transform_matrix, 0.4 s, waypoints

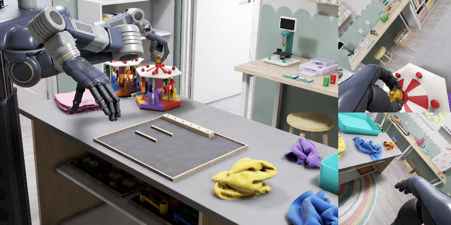R 298 -469 386, 2 0 -100, 94 -34 2, 96, tips 15 -12 123, 21 106 124, 4 106 125, -13 107 122, -28 104 102. L 406 666 231, -1 1 -100, -93 -37 1, 21, tips 14 -28 124, 24 -62 125, 7 -66 125, -11 -43 56, -22 -42 51. Base. Camera 502 -1612 816, -2 94 -35, 100 3 2
right matrix: 0.342 0.939 0.015 0.298 0.940 -0.342 -0.004 -0.469 0.002 0.015 -1.000 0.386; gripper: 0.096; thumb: 0.015 -0.012 0.123; index: 0.021 0.106 0.124; middle: 0.004 0.106 0.125; ring: -0.013 0.107 0.122; little: -0.028 0.104 0.102
left matrix: 0.366 -0.931 -0.014 0.406 -0.931 -0.366 0.005 0.666 -0.010 0.011 -1.000 0.231; gripper: 0.021; thumb: 0.014 -0.028 0.124; index: 0.024 -0.062 0.125; middle: 0.007 -0.066 0.125; ring: -0.011 -0.043 0.056; little: -0.022 -0.042 0.051
base: 0.000 0.000 0.000

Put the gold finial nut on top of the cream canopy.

right matrix: 0.342 0.939 0.015 0.297 0.940 -0.342 -0.003 -0.469 0.002 0.015 -1.000 0.386
left matrix: -0.329 -0.944 0.001 0.404 -0.944 0.329 0.010 0.665 -0.009 0.002 -1.000 0.231; gripper: 0.006; thumb: 0.014 -0.039 0.121; index: 0.023 -0.055 0.123; middle: 0.006 -0.062 0.123
